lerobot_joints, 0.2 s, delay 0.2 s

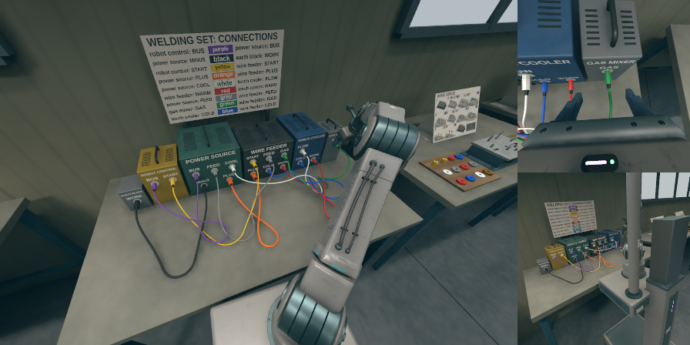R joints 51 45 11 65 11 45 -56, 619 -474 186, 50 -11 -86, 4 -99 15, 80. Torso joints 513. Base. Camera 4 126 681, 71 -21 -67, -29 -96 0
{"j1.pos": 51.1, "j2.pos": 44.6, "j3.pos": 11.4, "j4.pos": 65.3, "j5.pos": 10.9, "j6.pos": 44.8, "j7.pos": -55.6, "grip.pos": 73, "t1.pos": 513.1, "forward.pos": 0.0, "left.pos": 0.0, "turn_left.pos": 0.0}

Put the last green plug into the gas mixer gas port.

{"j1.pos": 58.4, "j2.pos": 33.5, "j3.pos": 15.2, "j4.pos": 75.5, "j5.pos": 16.2, "j6.pos": 51.2, "j7.pos": -58.5, "grip.pos": 73, "t1.pos": 513.1, "forward.pos": -0.1, "left.pos": 0.0, "turn_left.pos": 0.0}
